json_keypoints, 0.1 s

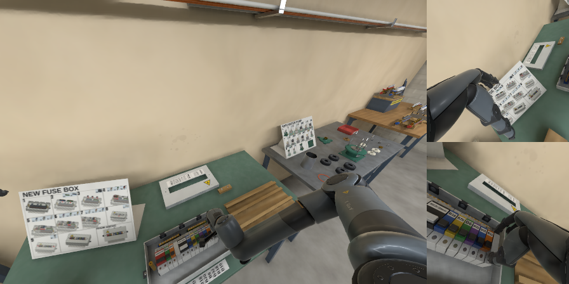R 441 -98 924, 1 1 -100, 100 6 1, 26, tips 16 17 124, 26 73 125, 6 44 69, -13 41 61. L 431 466 1302, 0 0 -100, -97 26 0, 96, tips 17 13 122, 29 -106 123, 6 -107 125, -18 -107 121. Base. Head -14 34. Camera 137 -22 1606, 80 -20 -56, -25 -97 0
{"right": {"points": [440.0, -99.2, 1044.0, 418.2, -99.6, 923.8, 463.6, -96.7, 924.2], "thumb": [16.0, 16.6, 123.6], "index": [25.9, 73.4, 125.2], "middle": [5.6, 43.9, 68.6], "ring": [-13.3, 41.4, 60.7]}, "left": {"points": [430.9, 465.4, 1421.5, 374.7, 480.4, 1301.6, 486.8, 450.6, 1301.5], "thumb": [16.9, 12.7, 121.9], "index": [29.1, -106.0, 123.5], "middle": [5.6, -107.0, 124.6], "ring": [-18.0, -107.0, 121.0]}, "base": [0.0, 0.0, 0.000], "head": [-0.250, 0.599]}

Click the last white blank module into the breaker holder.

{"right": {"points": [439.0, -98.9, 1045.9, 424.9, -98.7, 925.8, 455.2, -96.8, 926.0], "thumb": [16.3, 20.3, 123.3], "index": [25.9, 67.7, 124.2], "middle": [5.6, 44.0, 68.5], "ring": [-13.4, 40.7, 61.5]}, "left": {"points": [430.3, 465.3, 1421.6, 374.1, 480.4, 1301.7, 486.2, 450.5, 1301.6], "thumb": [16.8, 12.6, 122.0], "middle": [5.6, -106.9, 124.6]}, "base": [0.0, -0.1, 0.000], "head": [-0.251, 0.598]}
